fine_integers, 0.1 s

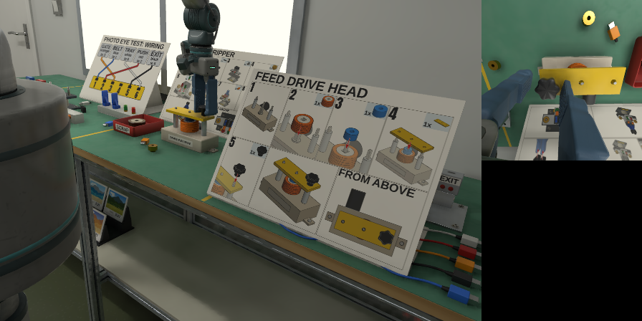R 614 36 117, 0 -1 -100, 31 95 -1, 50. Base. Camera -149 -643 364, 77 53 -37, 59 -81 6
61353,3638,11670,-4866,-30999,125,5039,0,0,0

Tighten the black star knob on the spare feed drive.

60529,3734,11646,43,-31396,1,5039,-1,-3,3
